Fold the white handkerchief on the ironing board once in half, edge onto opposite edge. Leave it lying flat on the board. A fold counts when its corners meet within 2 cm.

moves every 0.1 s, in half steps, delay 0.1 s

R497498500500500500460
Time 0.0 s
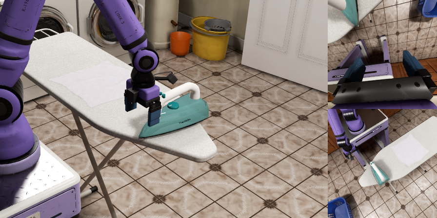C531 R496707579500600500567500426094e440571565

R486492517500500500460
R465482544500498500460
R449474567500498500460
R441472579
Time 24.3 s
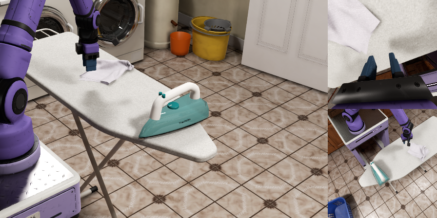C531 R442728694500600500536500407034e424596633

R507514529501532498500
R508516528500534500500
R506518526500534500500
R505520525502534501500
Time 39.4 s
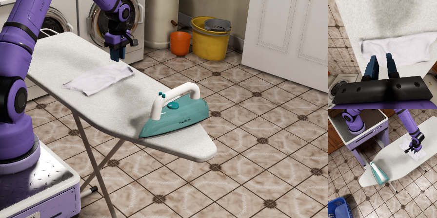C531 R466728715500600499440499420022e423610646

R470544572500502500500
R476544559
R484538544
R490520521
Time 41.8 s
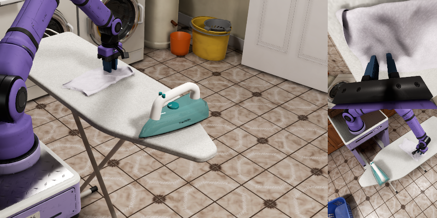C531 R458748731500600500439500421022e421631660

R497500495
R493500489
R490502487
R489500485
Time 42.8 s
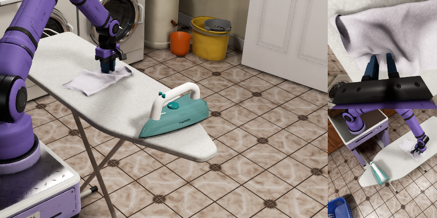C531 R456749728500600501439501421022e420628659

R506500500
R509500502
R510500503
R509500502
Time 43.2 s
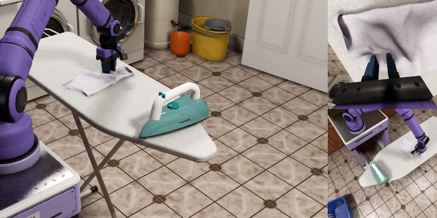C531 R457749728500600500439500421023e420629659

hold
hold
hold
R498468499
R498438499
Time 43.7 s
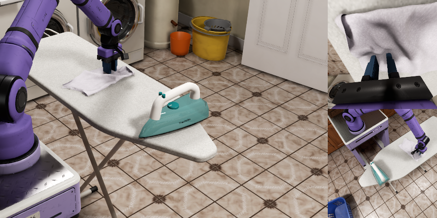C531 R458749729500600500439500421022e421630659

R493416499
R484408497
R467408496
R453416494
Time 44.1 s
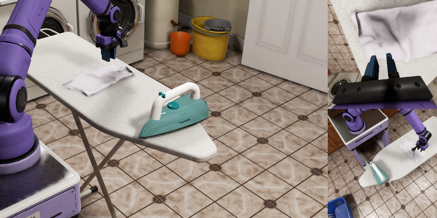C531 R456732729500600501439501421022e418619654

R443432493
R444448495498500499500
R464470496
R488490498
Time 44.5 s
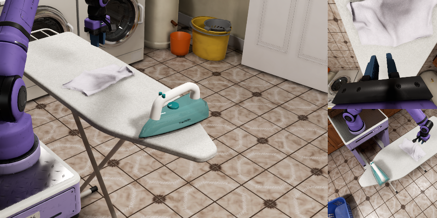C531 R445717727501600500439501421022e409609648

hold
hold
hold
hold
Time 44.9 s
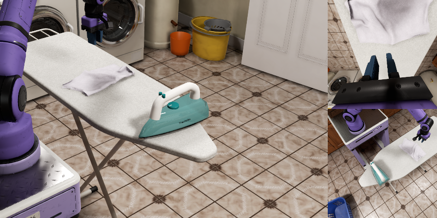C531 R443716727501600500439500421022e408608648

hold
hold
hold
hold
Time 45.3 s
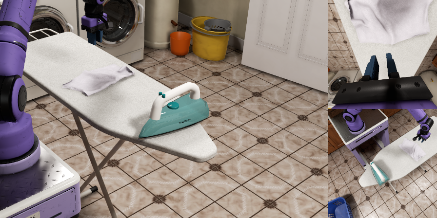C531 R443716727501600500439500421022e408608648

done
